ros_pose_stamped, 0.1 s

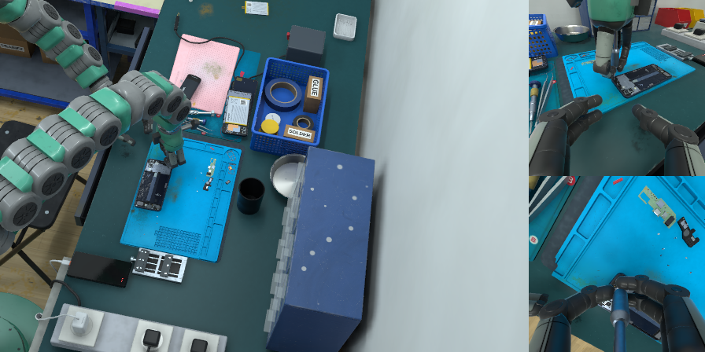R 676 195 38, 0 0 -100, 25 -97 0, 0, tips 0 -10 129, 12 7 130, -12 7 131. L 611 279 51, 47 -72 -52, -84 -54 0, 40, tips 0 29 145, 12 -28 146, -12 -28 147. Camera 455 -762 1531, 26 48 -84, 95 -29 13
right_pose: {position: {x: 0.6758, y: 0.1951, z: 0.0385}, orientation: {x: -0.992, y: -0.128, z: 0.001, w: 0.001}}
right_gripper: {position: 0.0002}
right_thumb: {thumb_x: 0.0000, thumb_y: -0.0103, thumb_z: 0.1294}
right_index: {index_x: 0.0115, index_y: 0.0069, index_z: 0.1304}
right_middle: {middle_x: -0.0115, middle_y: 0.0071, middle_z: 0.1312}
left_pose: {position: {x: 0.6109, y: 0.2793, z: 0.0513}, orientation: {x: 0.764, y: -0.417, z: 0.433, w: 0.234}}
left_gripper: {position: 0.0398}
left_thumb: {thumb_x: 0.0000, thumb_y: 0.0290, thumb_z: 0.1451}
left_index: {index_x: 0.0115, index_y: -0.0279, index_z: 0.1465}
left_middle: {middle_x: -0.0115, middle_y: -0.0279, middle_z: 0.1466}

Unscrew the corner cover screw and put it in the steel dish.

right_pose: {position: {x: 0.6742, y: 0.1934, z: 0.0334}, orientation: {x: -0.958, y: -0.288, z: 0.001, w: 0.003}}
right_gripper: {position: 0.0000}
right_thumb: {thumb_x: 0.0000, thumb_y: -0.0079, thumb_z: 0.1278}
right_index: {index_x: 0.0115, index_y: 0.0055, index_z: 0.1292}
right_middle: {middle_x: -0.0115, middle_y: 0.0040, middle_z: 0.1294}
left_pose: {position: {x: 0.6109, y: 0.2794, z: 0.0512}, orientation: {x: 0.764, y: -0.417, z: 0.433, w: 0.234}}
left_gripper: {position: 0.0400}
left_thumb: {thumb_x: 0.0000, thumb_y: 0.0291, thumb_z: 0.1451}
left_index: {index_x: 0.0115, index_y: -0.0280, index_z: 0.1464}
left_middle: {middle_x: -0.0115, middle_y: -0.0280, middle_z: 0.1465}
